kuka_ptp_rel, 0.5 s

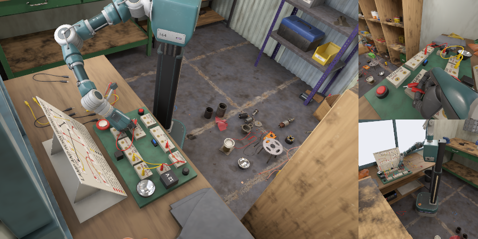R joints 53 50 -80 92 114 -51 -32, 430 -73 822, -46 25 -85, 47 88 0, 0, tips 18 36 106, 18 57 108, 6 44 63, -10 42 56, -22 42 51. Torso joints 723. Base. Camera 1211 182 1791, -67 -3 -74, -19 97 14

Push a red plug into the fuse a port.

PTP_REL {A1 1.17, A2 0.90, A3 0.55, A4 1.77, A5 -0.22, A6 -0.87, A7 1.92}
